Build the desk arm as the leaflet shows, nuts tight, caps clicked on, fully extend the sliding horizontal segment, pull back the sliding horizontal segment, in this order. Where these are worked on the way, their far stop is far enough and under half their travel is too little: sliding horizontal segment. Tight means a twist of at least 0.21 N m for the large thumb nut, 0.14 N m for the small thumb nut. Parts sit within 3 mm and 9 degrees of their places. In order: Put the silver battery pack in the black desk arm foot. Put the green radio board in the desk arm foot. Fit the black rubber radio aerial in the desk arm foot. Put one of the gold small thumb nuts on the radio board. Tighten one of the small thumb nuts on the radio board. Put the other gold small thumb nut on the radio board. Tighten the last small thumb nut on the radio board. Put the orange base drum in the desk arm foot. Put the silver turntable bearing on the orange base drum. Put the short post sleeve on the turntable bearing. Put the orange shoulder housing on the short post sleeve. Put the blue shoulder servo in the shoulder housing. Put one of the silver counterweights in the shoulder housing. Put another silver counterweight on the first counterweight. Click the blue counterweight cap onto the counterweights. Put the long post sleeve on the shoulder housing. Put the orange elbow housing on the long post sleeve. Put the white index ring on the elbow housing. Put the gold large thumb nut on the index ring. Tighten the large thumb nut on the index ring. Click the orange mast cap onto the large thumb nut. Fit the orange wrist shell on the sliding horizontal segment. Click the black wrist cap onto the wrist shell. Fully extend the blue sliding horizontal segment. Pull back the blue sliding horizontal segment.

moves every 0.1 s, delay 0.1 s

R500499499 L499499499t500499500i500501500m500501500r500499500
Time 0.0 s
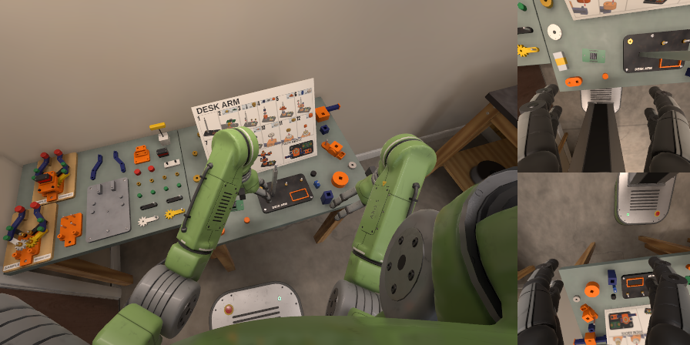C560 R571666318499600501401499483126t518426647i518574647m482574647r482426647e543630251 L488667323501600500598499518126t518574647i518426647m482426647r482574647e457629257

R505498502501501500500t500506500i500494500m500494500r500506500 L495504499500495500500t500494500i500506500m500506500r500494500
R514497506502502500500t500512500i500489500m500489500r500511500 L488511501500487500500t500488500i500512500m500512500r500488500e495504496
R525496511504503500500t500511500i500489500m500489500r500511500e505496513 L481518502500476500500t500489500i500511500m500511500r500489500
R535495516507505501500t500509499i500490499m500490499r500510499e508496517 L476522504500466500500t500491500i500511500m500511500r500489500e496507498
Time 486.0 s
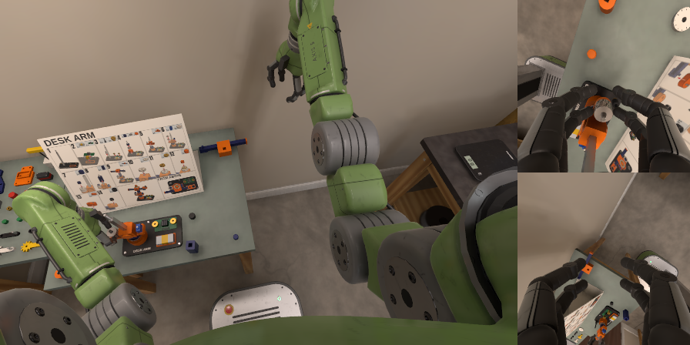C560 R519631397488599510566515426049t519467646i518532647m482533647r482466647e537593316 L383690304499600501445499583034t518526647i518476646m482474647r482526646e438630248

Lm500498500r500502500
hold
L501498499
hold
L501496499500501500500
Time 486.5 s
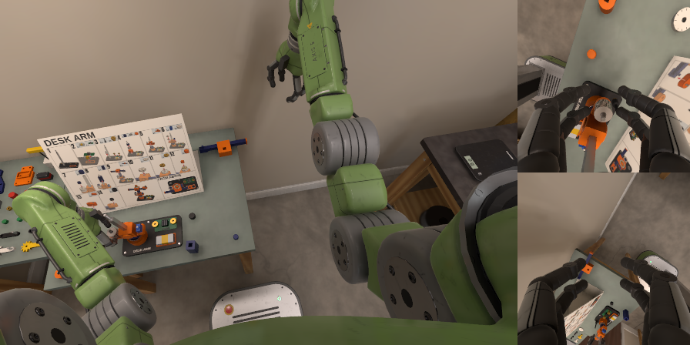C560 R519631397488599510566515426049t519467646i518532647m482533647r482466647e537593316 L383690304499600501445499583039t518528647i518472647m482472647r482528646e438630248

L502489499499505498500
L505480500498509496500
L513473502498511494500
L524472505498511494500
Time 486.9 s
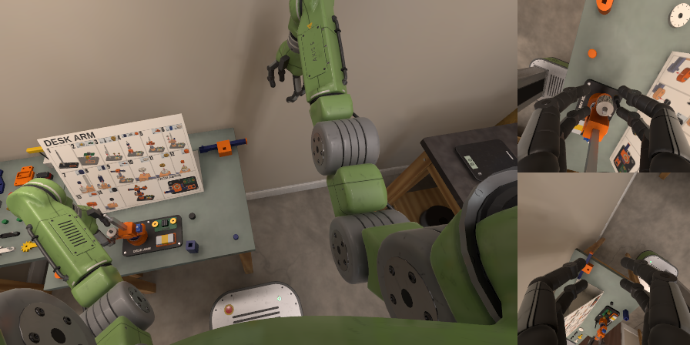C560 R519631397488599510566515426049t519467646i518532647m482533647r482466647e537593316 L385684304502600499452502588039t518528647i518472647m482472647r482528646e437627249

L535477510498506497500
L543484515499499500500e512494497
L547491517500495502500e514499495
L549495517501493502500e513502494
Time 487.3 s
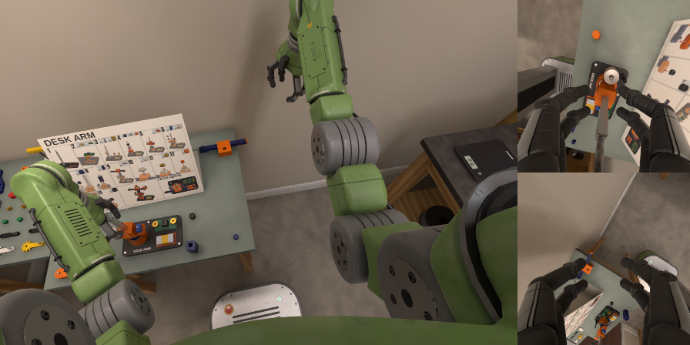C560 R519632397488599510566515426049t519467646i518532647m482533647r482466647e537593316 L400677309505600497457505590039t518528647i518472647m482472647r482528646e442625248

L548498515501494501500
L548498513501495499500
L548499512501497497500
L548500512502498496500
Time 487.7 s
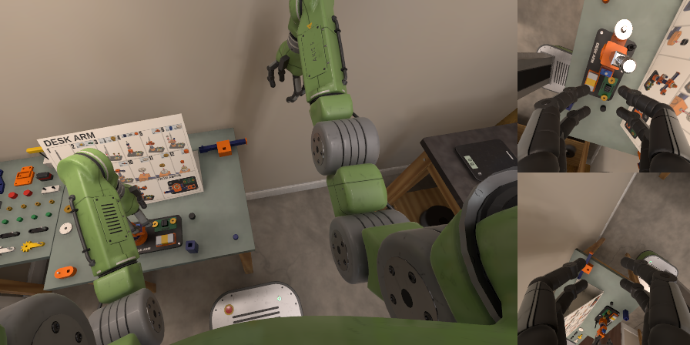C560 R519631397488599510566515426049t519467646i518532647m482533647r482466647e537593316 L419675316503600498450503586039t518528647i518472647m482472647r482528646e445626245

L549500512502499495500
L550501512502499495500
L549505509501496495500
L548511505500492495500
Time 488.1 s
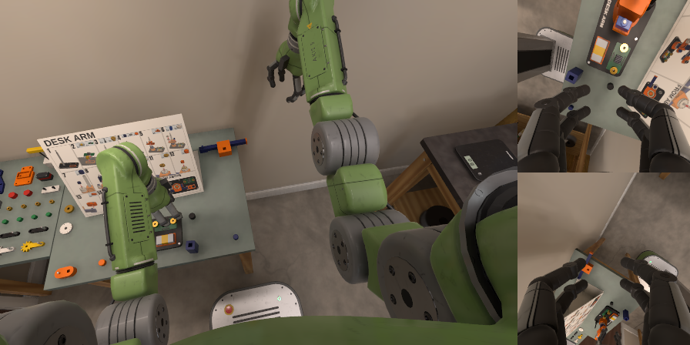C560 R519631397488599510566515426049t519467646i518532647m482533647r482466647e537593316 L439676321508600501448504586039t518528647i518472647m482472647r482528646e447629245

L544517499499487495500
L539521494499483496500
L533524490498480498500
L530526489498479499500
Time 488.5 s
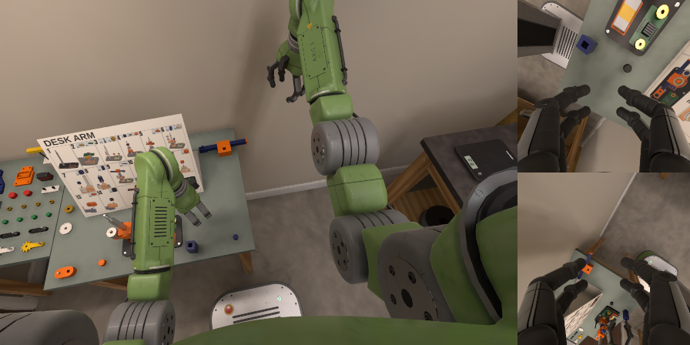C560 R519631397488599510566515426049t519467646i518532647m482533647r482466647e537593316 L456683320513599501433508574039t518528647i518472647m482472647r482528646e449634242

L527525490497477500500
L526523491497474501500
L525521492497472502500
L525519492498471504500
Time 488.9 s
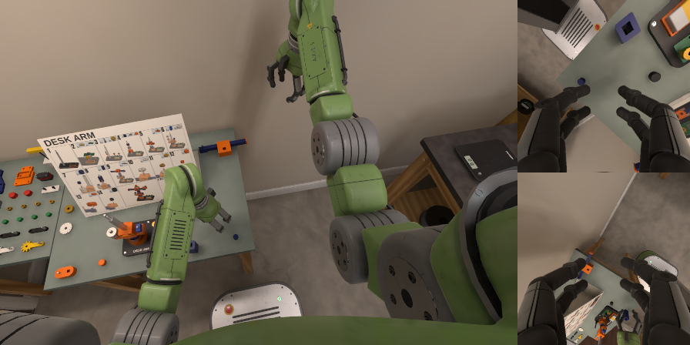C560 R519631397488599510566515426049t519467646i518532647m482533647r482466647e537593316 L467693317511599500412510547039t518528647i518472647m482472647r482528646e449638239

L524516493498471506500
L522515494498472506500
L518512496499475505500
L514508497500480504500
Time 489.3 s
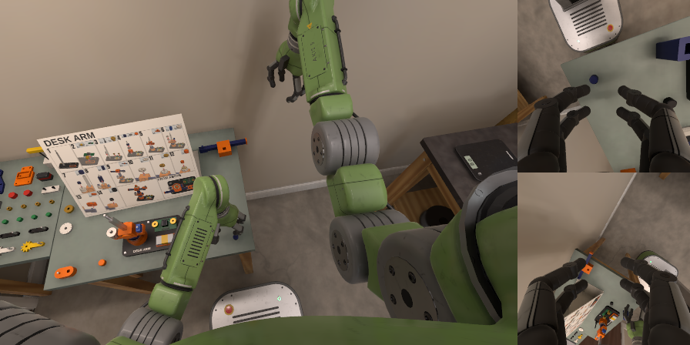C560 R519631397488599510566515426049t519467646i518532647m482533647r482466647e537593316 L476700314502600500400502508039t518528647i518472647m482472647r482528646e450640241

L507503498500489503500
L503501499500496501500
L500500499
hold
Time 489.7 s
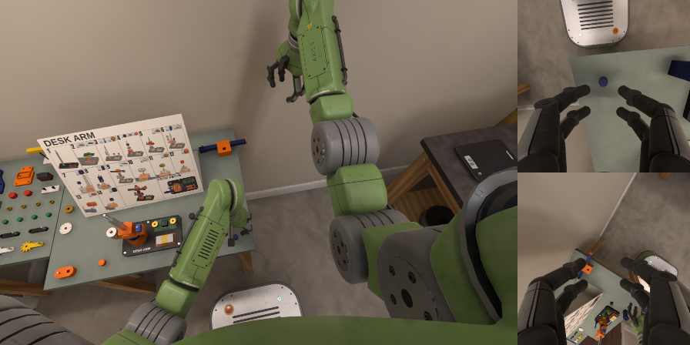C560 R519631397488599510566515426049t519467646i518532647m482533647r482466647e537593316 L478702314499600500400499494039t518528647i518472647m482472647r482528646e450641241

hold
hold
hold
L500511499
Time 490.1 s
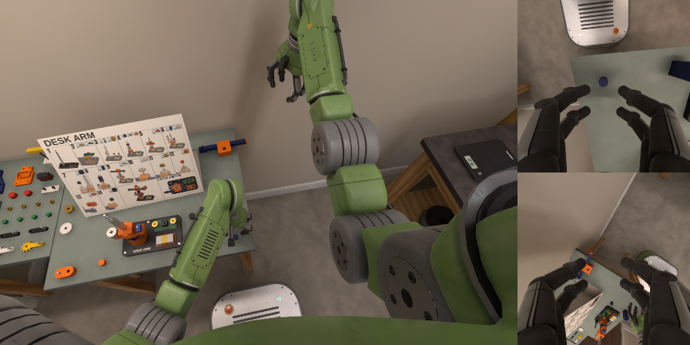C560 R519631397488599510566515426049t519467646i518532647m482533647r482466647e537593316 L478702314499600500400499494039t518528647i518472647m482472647r482528646e450641241

L501522499
L501527498500500499500
L501522500
L500513499
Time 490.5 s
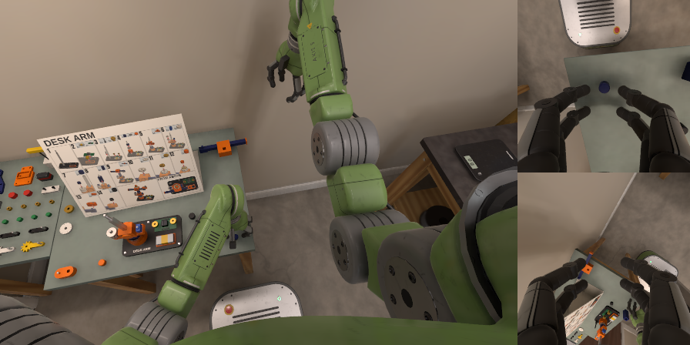C560 R519631397488599510566515426049t519467646i518532647m482533647r482466647e537593316 L479711314499600500400499494039t518528647i518472647m482472647r482528646e450642242

hold
hold
hold
L500500499
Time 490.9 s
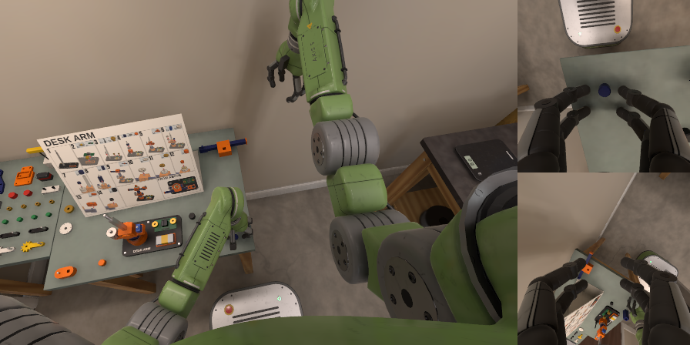C560 R519631397488599510566515426049t519467646i518532647m482533647r482466647e537593316 L479712314500600500400500494039t518528647i518472647m482472647r482528646e450642242

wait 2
L499500499t500494500i500506500m500506500r500495500
Lt500489500i500511500m500511500r500489500
L499500498t500488500i500512500m500512500r500488500
Lt500488500i500512500m500512500r500488500
Lt500495500i500505500m500505500r500493500
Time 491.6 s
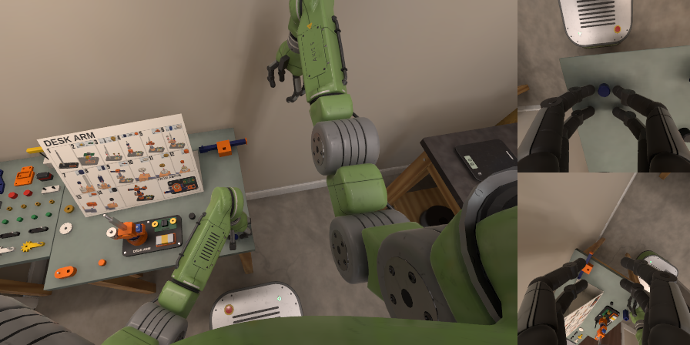C560 R519631397488599510566515426049t519467646i518532647m482533647r482466647e537593316 L479712314500600500400500494017t518516647i518483647m482482647r482518646e450642241

Lt500500499i500501500m500505500r500495500
Lt500496499i500505498m500504499r500497499
Lt500490496i500513495m500511495r500490496
Lt500484494i500521491m500517491r500484492
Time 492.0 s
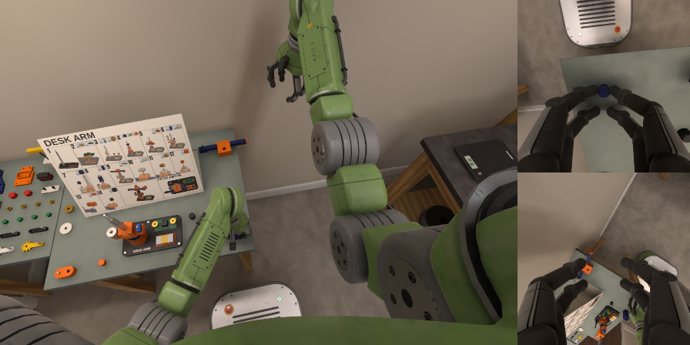C560 R519631397488599510566515426049t519467646i518532647m482533647r482466647e537593316 L479712314500600500400500494013t518514647i518485647m482489646r482512646e450642241

Lt500484493i500523490m500517492r500483492
L498499500m500513494
L493493504499499500500i500523489r500487494
L486485509498499500500
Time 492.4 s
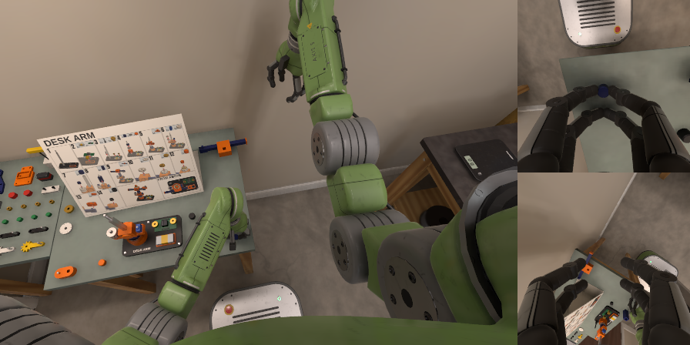C560 R519631397488599510566515426049t519467646i518532647m482533647r482466647e537593316 L478712314500600500400500494011t518512646i518486647m482495643r482506643e450642242

L478477516497498500500
L472473520497497501500
L468471524497495501500
L466471525498493501500
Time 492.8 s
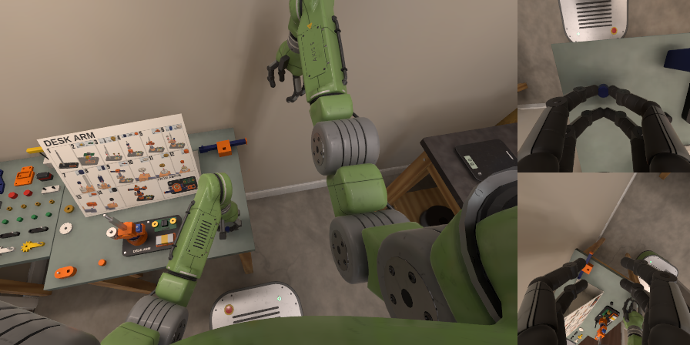C560 R519631397488599510566515426049t519467646i518532647m482533647r482466647e537593316 L469703321500600496400499491011t518513646i518486646m482495643r482506644e451640248

L466471526499492501500
L467471526500492502500
L465473524500491502500
L461476521500490501500
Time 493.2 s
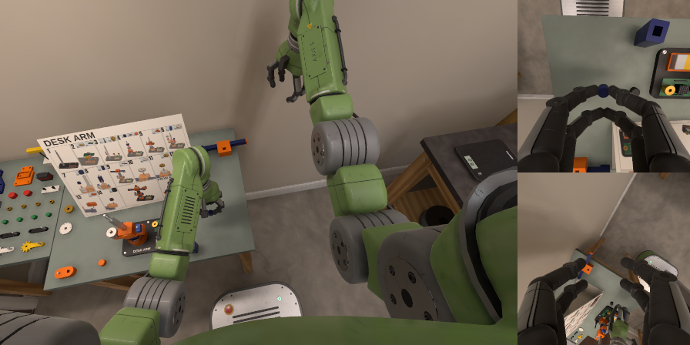C560 R519631397488599510566515426049t519467646i518532647m482533647r482466647e537593316 L455691331499600495402498480011t518513646i518486646m482495643r482506644e450636258

L458480516500489501500
L455484513500489502500
L453489507500490502500
L451491502500490501500
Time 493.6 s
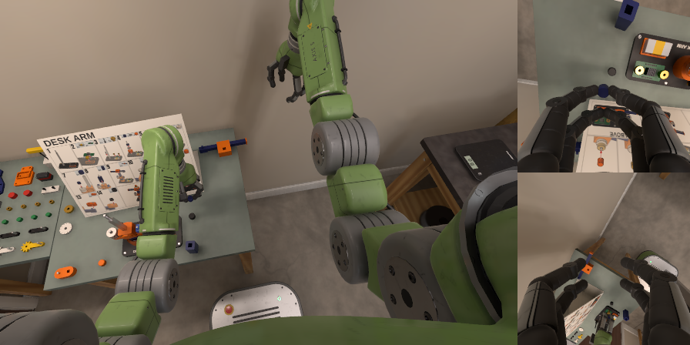C560 R519631396488599510566515426049t519467646i518532647m482533647r482466647e537593316 L437684338499600494406497465011t518513646i518486646m482495643r482506644e445632265

L451492498500490501500
Re500500502 L452493496501489501500e485492505
L453494491501488502500
L454494485501488502500
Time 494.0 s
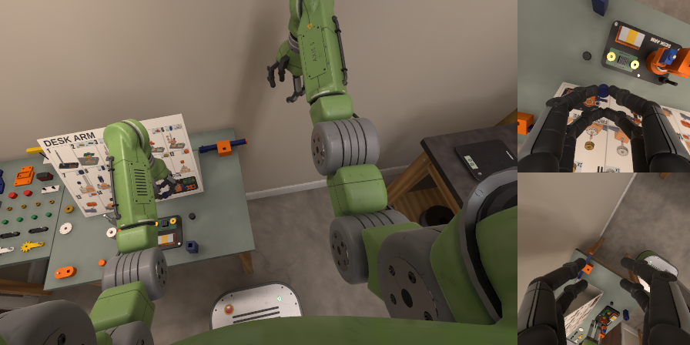C560 R519632396488599510566515426049t519467646i518532647m482533647r482466647e537594316 L417682337500600495413497451011t518513646i518486646m482495643r482506644e439631266

L457496478501488501500
L460496473501488501500
L462498469501488501500
L464500466502489501500
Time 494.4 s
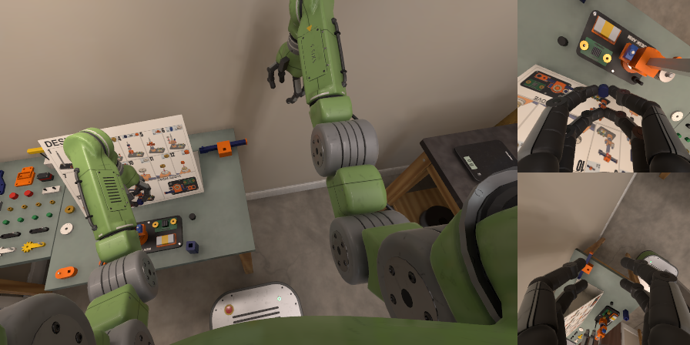C560 R519632396488599510566515426049t519467646i518532647m482533647r482466647e537594316 L400681328500600496422497437011t518513646i518486646m482495643r482506644e435631261

L467502464502490501500
L470503465501492501500
L476504469501494501500
L483505474501496501500
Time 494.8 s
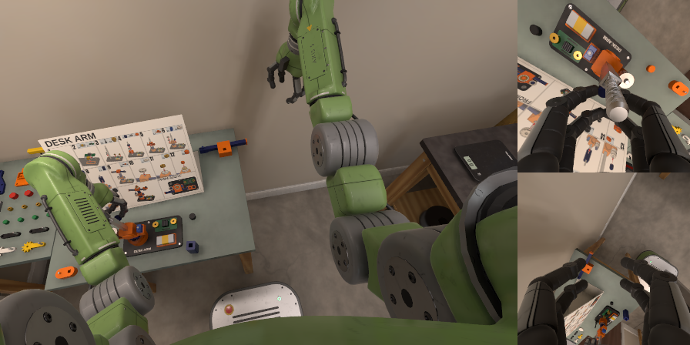C560 R519632397488599510566515426049t519467646i518532647m482533647r482466647e537594316 L386682314499600499431499427011t518513646i518486646m482495643r482506644e435633254

L491503485
L498501494
hold
hold
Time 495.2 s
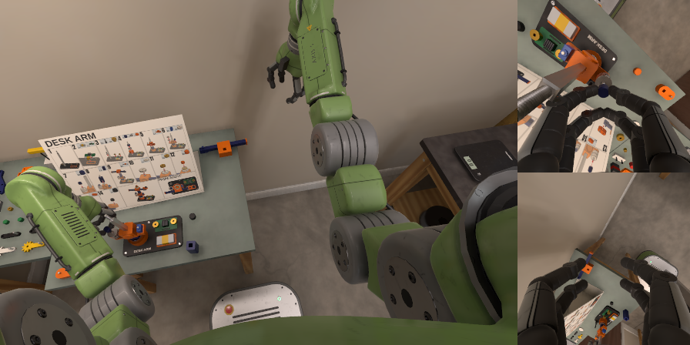C560 R519632397488599510566515426049t519467646i518532647m482533647r482466647e537594316 L383683309499600500433499426011t518513646i518486646m482495643r482506644e435634252

hold
hold
hold
L500501499500499500500
L501503498500499499500
